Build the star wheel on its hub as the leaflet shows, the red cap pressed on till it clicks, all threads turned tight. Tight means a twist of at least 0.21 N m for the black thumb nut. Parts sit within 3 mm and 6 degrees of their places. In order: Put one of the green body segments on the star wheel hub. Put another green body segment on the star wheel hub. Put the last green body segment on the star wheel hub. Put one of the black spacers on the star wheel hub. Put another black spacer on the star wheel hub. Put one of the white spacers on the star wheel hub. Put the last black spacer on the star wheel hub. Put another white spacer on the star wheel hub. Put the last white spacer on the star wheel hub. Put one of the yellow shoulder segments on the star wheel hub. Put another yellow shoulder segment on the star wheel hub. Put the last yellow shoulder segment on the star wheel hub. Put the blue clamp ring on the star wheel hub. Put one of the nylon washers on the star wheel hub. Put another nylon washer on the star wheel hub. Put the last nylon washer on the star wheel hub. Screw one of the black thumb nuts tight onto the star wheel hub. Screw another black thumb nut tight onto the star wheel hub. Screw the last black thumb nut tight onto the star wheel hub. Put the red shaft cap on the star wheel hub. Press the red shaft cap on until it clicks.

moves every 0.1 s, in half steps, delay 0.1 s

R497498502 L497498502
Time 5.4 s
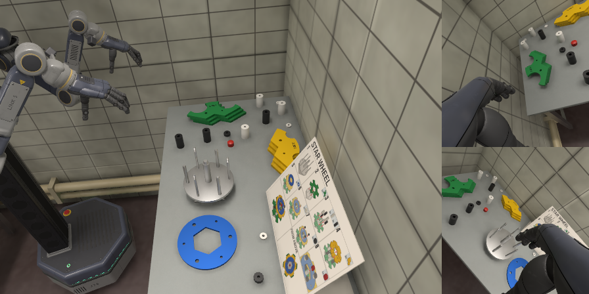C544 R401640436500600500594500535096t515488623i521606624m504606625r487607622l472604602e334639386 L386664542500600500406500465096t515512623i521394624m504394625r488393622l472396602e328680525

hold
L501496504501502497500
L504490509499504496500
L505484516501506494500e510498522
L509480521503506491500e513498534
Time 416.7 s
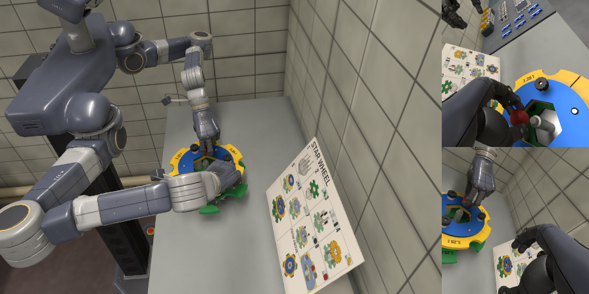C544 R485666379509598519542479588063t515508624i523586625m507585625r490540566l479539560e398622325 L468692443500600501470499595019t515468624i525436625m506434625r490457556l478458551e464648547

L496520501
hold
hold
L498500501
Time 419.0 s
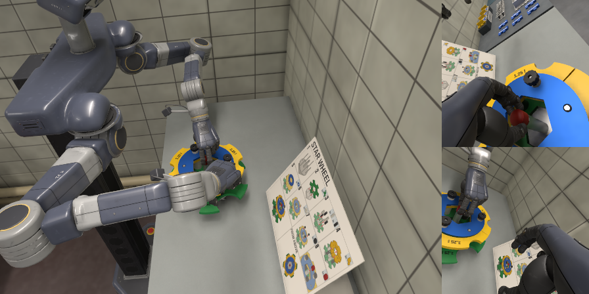C544 R485666379509598519542479588063t515508624i523586625m507585625r490540566l479539560e398622325 L467702444501600500470500595019t516469624i525436625m506435625r490457556l478458551e462655547

L499512503
L498514504e499500498
L497518502
L498520504
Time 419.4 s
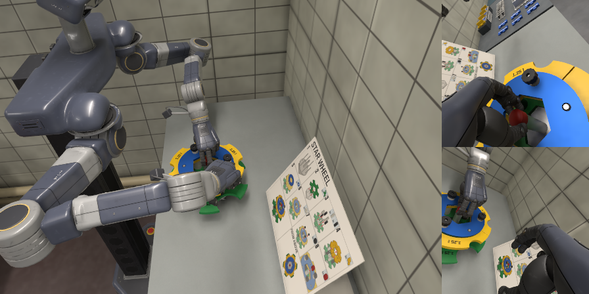C544 R485666379509598519542479588063t515508624i523586625m507585625r490540566l479539560e398622325 L467704444501600499470501595017t517468624i524437624m506436623r490457556l478458551e461655547

L498524504503500501500t503464483m500517493
L498528504t503464482i497516494m500516494
hold
hold
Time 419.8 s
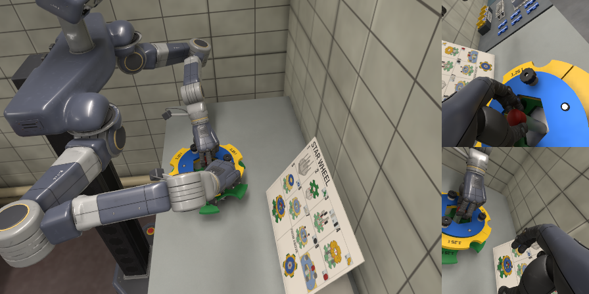C544 R485666380509598519542479588063t515508624i523586625m507585625r490540566l479539560e399622325 L467705443501600499470501595016t518468624i524439624m506436623r490457556l478458551e461656547

hold
L501512504
L501506504
L501502504
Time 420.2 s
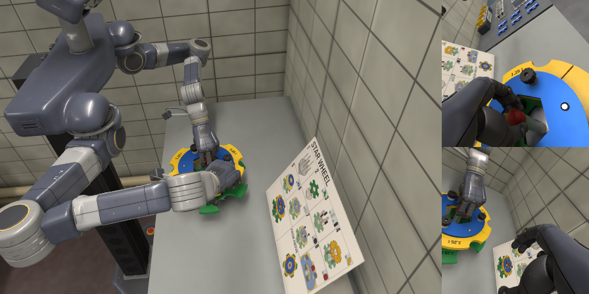C544 R485666380509598519542479588063t515508624i523586625m507585625r490540566l479539560e399622325 L467705443501600500470501595016t518468624i524438624m506435623r490457556l478458551e461656547

L499500506
L499498506
L499496506
hold
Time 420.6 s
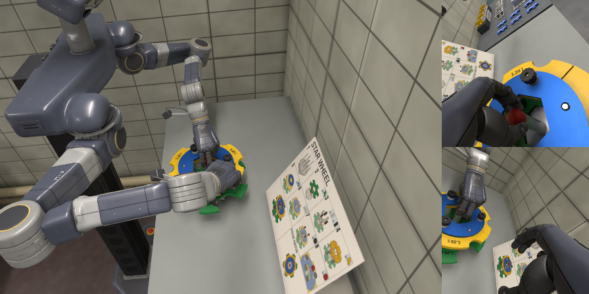C544 R485666379509598519542479588063t515508624i523586625m507585625r490540566l479539560e399622325 L467704444501600500470500595016t518468623i525438624m506435624r490457556l478458551e462656547

Li496517494m499518492
hold
hold
L499494503
